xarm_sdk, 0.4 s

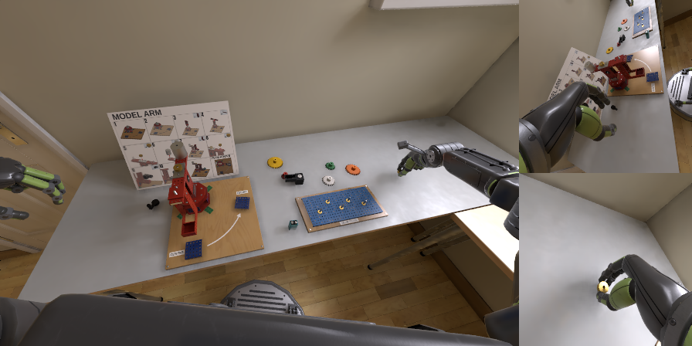R 616 -552 838, 1 0 -100, 88 -48 0, 16, tips 15 30 124, 24 61 125, 6 61 125, -9 40 58, -21 39 53. L 233 469 1083, 0 0 -100, -75 66 0, 40, tips 15 -19 125, 23 -74 125, 6 -75 126, -10 -40 66, -21 -39 60. Base. Head 5 50. Camera 98 6 1396, 63 5 -77, 8 -100 0
right.set_servo_cartesian([616.3, -552.5, 838.2, 179.7, -0.3, 61.3])
right.set_gripper_position(141)
right.move_thumb(15.1, 30.2, 124.1)
right.move_index(23.7, 61.2, 125.5)
right.move_middle(5.6, 61.1, 125.5)
right.move_ring(-9.5, 40.5, 57.9)
right.move_little(-21.0, 39.1, 52.9)
left.set_servo_cartesian([232.9, 469.1, 1082.9, 179.9, -0.1, -131.3])
left.set_gripper_position(358)
left.move_thumb(14.8, -19.1, 124.8)
left.move_index(23.4, -74.3, 125.4)
left.move_middle(6.0, -74.6, 125.5)
left.move_ring(-9.8, -40.2, 66.2)
left.move_little(-21.4, -38.9, 59.6)
base.move(0.0, 0.0, 0.0)
head.move(4.8, 50.4)

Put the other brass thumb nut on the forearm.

right.set_servo_cartesian([578.6, -505.3, 894.1, 179.7, -0.4, 61.4])
right.set_gripper_position(10)
right.move_thumb(17.1, 47.4, 118.7)
right.move_index(22.0, 52.1, 122.6)
right.move_middle(5.5, 52.6, 122.1)
right.move_ring(-9.6, 40.8, 57.3)
right.move_little(-21.0, 40.1, 52.0)
left.set_servo_cartesian([232.0, 469.2, 1083.0, 180.0, -0.1, -131.3])
left.set_gripper_position(357)
left.move_thumb(15.1, -18.5, 124.9)
left.move_index(22.7, -75.0, 125.3)
left.move_ring(-9.9, -40.3, 65.5)
left.move_little(-20.8, -38.9, 59.8)
base.move(0.0, 0.1, 0.0)
head.move(4.6, 50.4)
